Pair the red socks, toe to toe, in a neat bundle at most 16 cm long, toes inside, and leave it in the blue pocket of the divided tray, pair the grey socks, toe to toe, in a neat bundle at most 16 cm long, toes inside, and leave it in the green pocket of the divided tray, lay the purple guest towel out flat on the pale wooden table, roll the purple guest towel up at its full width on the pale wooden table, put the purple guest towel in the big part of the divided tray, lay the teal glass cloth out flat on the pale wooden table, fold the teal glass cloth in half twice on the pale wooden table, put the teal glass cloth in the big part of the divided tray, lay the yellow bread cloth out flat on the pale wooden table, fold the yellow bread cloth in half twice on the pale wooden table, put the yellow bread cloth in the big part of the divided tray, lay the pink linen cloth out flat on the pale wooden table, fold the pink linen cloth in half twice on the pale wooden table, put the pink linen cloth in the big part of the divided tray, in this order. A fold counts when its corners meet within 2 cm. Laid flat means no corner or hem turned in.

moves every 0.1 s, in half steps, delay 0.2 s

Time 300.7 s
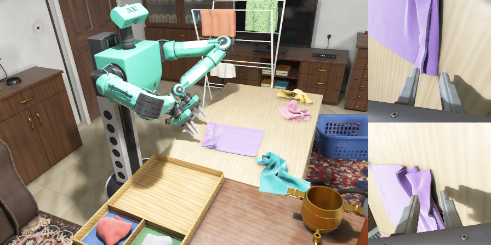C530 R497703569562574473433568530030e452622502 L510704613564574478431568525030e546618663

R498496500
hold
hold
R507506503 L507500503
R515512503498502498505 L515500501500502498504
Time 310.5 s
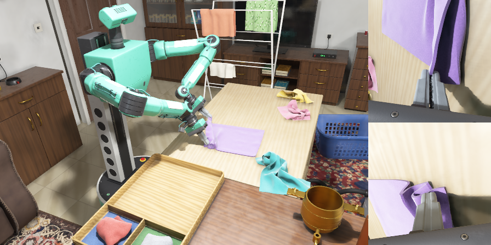C530 R512713559552582474427558537000e434622510 L522704614570567475437574523003e532619689

R500500500
hold
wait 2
R498504500
R496508501
R496508501
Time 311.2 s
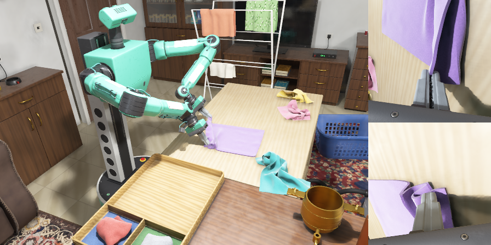C530 R512713559552582474427558537000e434622510 L522704614570567475437574523003e532619689

R496506501498500500500
hold
hold
R498502500
R496502501
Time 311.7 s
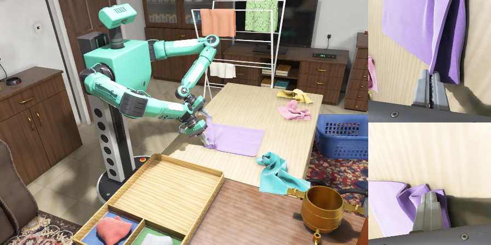C530 R512715559552581474427558536000e434623510 L522704614570567475437574523003e532619689

R491502504500500502500 L495500503
R483502508 L489502504500502502500
R474502512 L483504508500506502500
R465502516 L480506510501506504500
R461502519500502502500 L475508509501506504500
R459502521 L473508508501506504500
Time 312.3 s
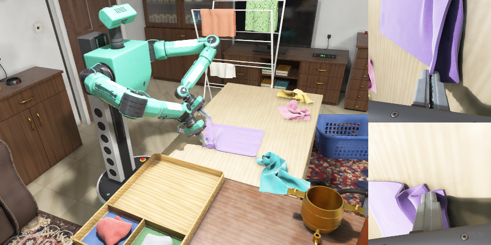C530 R509715560551582474427558536000e433624509 L519705615569568473437574525003e532620690

R459502521e500504500 L475510507501506504500
R457504519e497502497 L473512510503506503500
R457504517e498504498 L472510512503506503500
R457506517e497508497 L472508512501506504500e500520510
R459504517e498508498 L474508512501506504500e505534522
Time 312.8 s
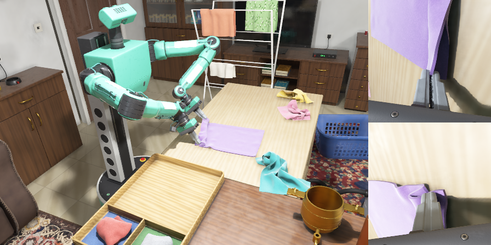C530 R499715565551582473427558537000e433625508 L513708617565570471436571529003e532622690

R459504517e498508498 L472510512503506503500e502532520
R457504517e498508498 L472510512503506503500e499520504
R456504515e498510498 L470506513501506504500
R456504515e498512498 L466508513501506504500
R458504515e497508497 L468506515503504503500
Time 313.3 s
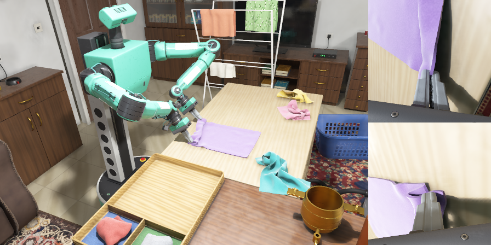C530 R489715570551582473427558537000e432626508 L506711620561573469435569533003e532628693

R459502517e500510500 L468506515
R459502517e502508502 L470504515
R457504519e505510503 L468504515500502500500
R458502521 L468498515
R457500519 L468500515
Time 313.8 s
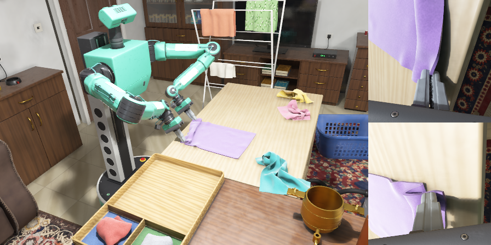C530 R479715573551582473427557537000e432628508 L499712624559574468435567536003e532632691

R459500517 L468500515
R466500513 L472500512
R474500512 L479500509
R483500508
hold
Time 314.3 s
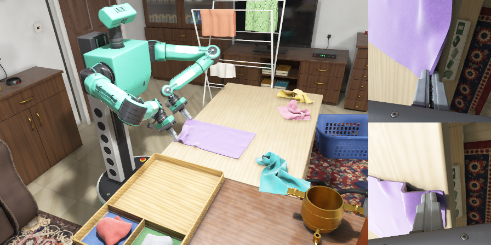C530 R470715578551582473427557537000e433631509 L491713627558574467435567536003e532636688

hold
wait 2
R498492500500500498500
R498486500500500498514
R495478503499500496508
R489478506498500492510
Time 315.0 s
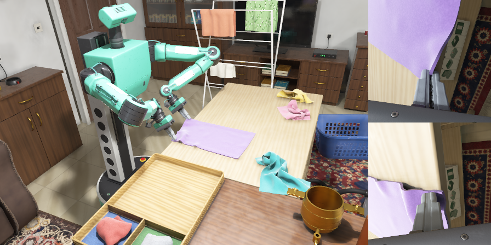C530 R469714578551582473427558537000e433631509 L491713627558574467435567536003e532636688

R479482515496500489500e518508517
R471488525491502486519 Le500496500
R467490529490504484500 L498498502
R469492527492506483500
R479514517494504489500
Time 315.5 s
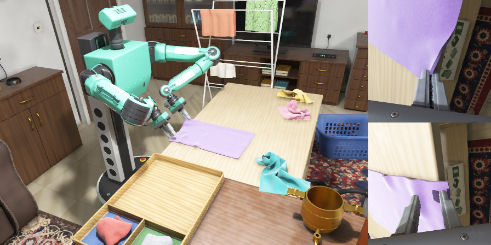C530 R464710582558576470433565535031e439634514 L491712627559574467435567536003e532636688

R493528508
R500534502
R502528500
R507514496
R513504493
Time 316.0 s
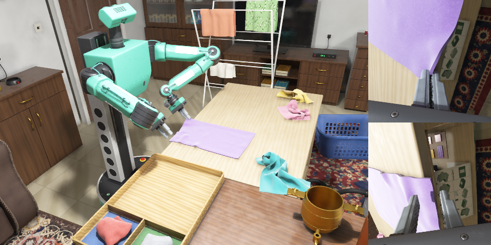C530 R461715585562571466438571534031e442643519 L491713627558574467435567536003e532636688

R518498490
R524498487
R524498489
R521498491
R509498496
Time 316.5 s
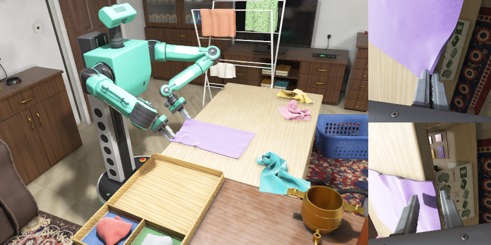C530 R466716582562571466438571534031e440640516 L490713627558574467435567536003e532636688

hold
hold
hold
R500498500
R500500500
R498502500 L498500502
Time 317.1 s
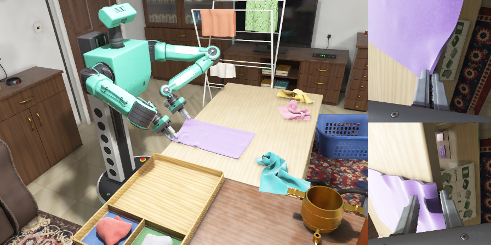C530 R468716581562571466438571534031e440639516 L490713627558574467435567536003e532636688

R498506500
R498510500
R496512501 L497500503502500502500
R494508501 L495502503503500503500
R491504504 L491502506504500507500
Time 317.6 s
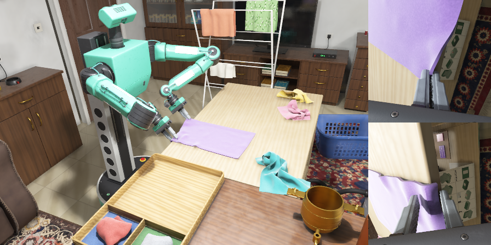C530 R468718581562571466438571534031e440641516 L490713628558575468435567536003e532636688

R487500507 L488500509506500511500
R486500509500500498505 L486496509506500511500
R487498507 L486496509507500513500
R493494504500500500512 L490498508506500509500
R498488500 L495498503503500505500
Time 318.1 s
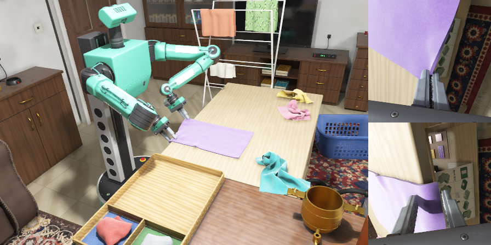C530 R466719582562570466439571534036e440643517 L488713630552581471429559539003e532635690

R505484495
R509486492
R513488493
R515490495
R516490497500500500505
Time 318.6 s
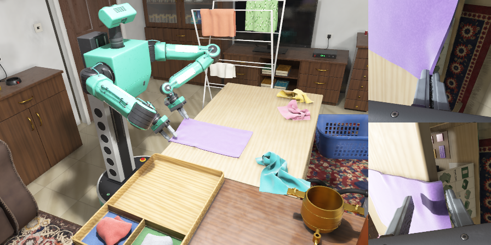C530 R467716581562570466438571534048e440640516 L487713630550582472428557540003e532634691

R510494498
R506496499500500500497
hold
hold
hold
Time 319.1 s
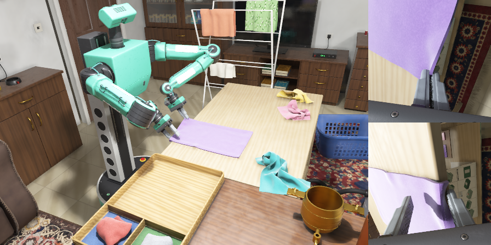C530 R470715581562571466438571534050e439638515 L487713630550582472428557540003e532634691

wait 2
R493498504e505496503
R485498507500500500505
R479498509
R477500509
R481504508
R488506509498498498500
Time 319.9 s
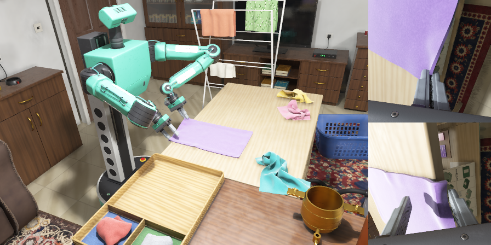C530 R467715582562571466438571534055e440639516 L487713630550582472428557540003e532634691

R493512506
R497516503500500500505
R498518500
R500514500
hold
